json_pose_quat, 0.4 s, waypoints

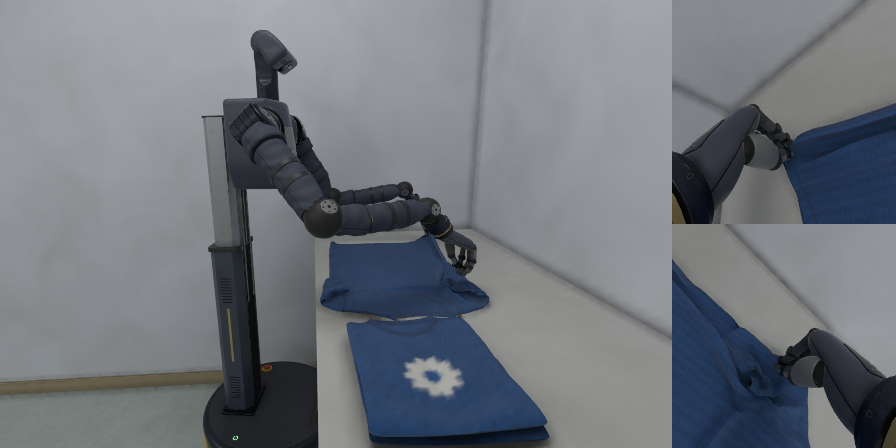R 643 -165 70, 6 2 -100, 95 30 6, 0, tips 13 49 123, 22 52 126, 3 48 125, -13 49 122, -28 51 109. L 641 325 52, 5 1 -100, -98 -21 -5, 0, tips 14 -36 125, 21 -50 126, 4 -51 126, -13 -47 122, -28 -49 109. Base. Camera 378 -1178 447, -9 97 -23, 100 9 -2
{"right": {"position": [0.643, -0.165, 0.070], "rotation": [0.018, 0.589, 0.807, 0.027], "gripper": 0.000, "thumb": [0.013, 0.049, 0.123], "index": [0.022, 0.052, 0.126], "middle": [0.003, 0.048, 0.125], "ring": [-0.013, 0.049, 0.122], "little": [-0.028, 0.051, 0.109]}, "left": {"position": [0.641, 0.325, 0.052], "rotation": [0.020, -0.776, 0.630, -0.017], "gripper": 0.000, "thumb": [0.014, -0.036, 0.125], "index": [0.021, -0.050, 0.126], "middle": [0.004, -0.051, 0.126], "ring": [-0.013, -0.047, 0.122], "little": [-0.028, -0.049, 0.109]}, "base": [0.000, 0.000, 0.000]}

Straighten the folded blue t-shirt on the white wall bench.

{"right": {"position": [0.643, -0.165, 0.078], "rotation": [0.021, 0.584, 0.811, 0.028], "thumb": [0.015, 0.055, 0.119], "index": [0.021, 0.044, 0.123], "middle": [0.004, 0.047, 0.123], "ring": [-0.013, 0.051, 0.122], "little": [-0.028, 0.053, 0.109]}, "left": {"position": [0.639, 0.325, 0.057], "rotation": [0.019, -0.776, 0.630, -0.017], "thumb": [0.020, -0.077, 0.104], "index": [0.018, -0.027, 0.113], "middle": [0.005, -0.039, 0.119], "little": [-0.027, -0.049, 0.109]}}
